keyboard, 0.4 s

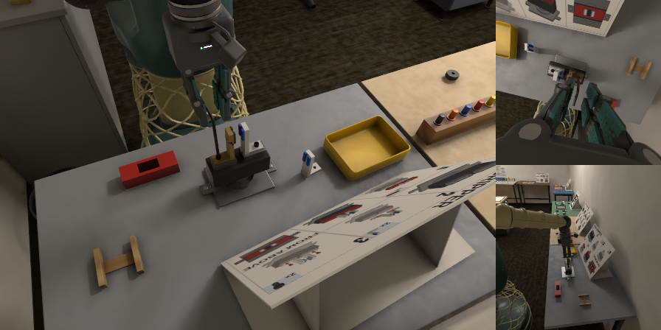R -58 385 389, 4 100 -8, -93 1 -37, 23. Camera 601, 0 81 58, 100 0 0

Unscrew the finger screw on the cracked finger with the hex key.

> f18 s2 x3
